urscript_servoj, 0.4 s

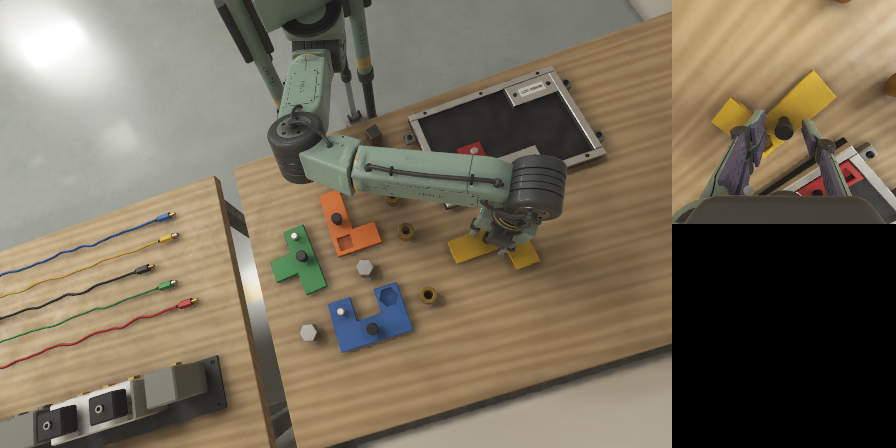R joints 29 112 -86 79 111 -98 101, 776 130 42, 0 0 -100, -75 -66 0, 46. Torso joints 520. Base. Camera 875 -111 769, -33 -3 -94, 38 91 -16
servoj([0.5067, 1.9544, -1.4961, 1.3802, 1.9411, -1.7120, 1.7677])
rq_move(157)
set_torso([0.520])
set_base([0.000, 0.000, 0.0000])

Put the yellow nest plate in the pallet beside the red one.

servoj([0.5166, 1.9439, -1.4969, 1.4020, 1.9312, -1.6971, 1.7764])
